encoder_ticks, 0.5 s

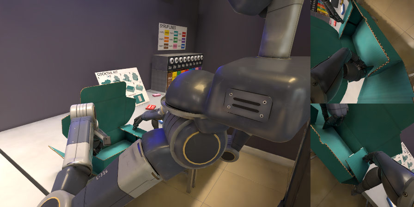R joints 18 28 -47 113 9 -82 9, 498 -43 960, 26 -1 -97, 87 45 23, 96, tips 15 -11 123, 21 106 124, 4 105 126, -13 106 122, -28 102 103. L joints 54 56 -70 96 -118 75 128, 534 205 930, 34 24 -91, -29 95 14, 0, tips 15 -38 124, 21 -51 126, 3 -50 125, -12 -47 120, -28 -49 110. Torso joints 580. Base. Camera -110 499 1368, 68 -66 -31, -69 -72 4
2249,2371,1514,3332,2147,1113,2152,96,15,-11,123,21,106,124,4,105,126,-13,106,122,-28,102,103,2657,2686,1253,3139,707,2898,3499,0,15,-38,124,21,-51,126,3,-50,125,-12,-47,120,-28,-49,110,580,0,0,2048

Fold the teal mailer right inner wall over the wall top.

2375,2349,1540,3282,2426,1234,1832,92,15,-9,124,21,95,127,4,102,125,-13,104,122,-28,101,103,2655,2683,1248,3131,707,2896,3495,0,19,-72,106,18,-29,115,4,-46,122,-12,-45,119,-28,-49,110,580,0,0,2048
